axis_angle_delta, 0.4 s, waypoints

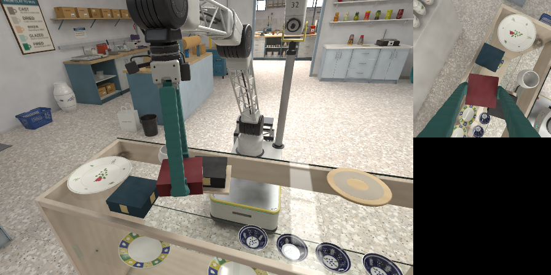R 986 -90 125, 0 1 -100, -94 -34 0, 120. Camera 1420 144 502, -83 -29 -48, -31 95 -4

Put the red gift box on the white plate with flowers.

position: -1.5 -14.7 0.1; rotation: -0.99 0.10 -0.06 0.8; gripper: 11.5
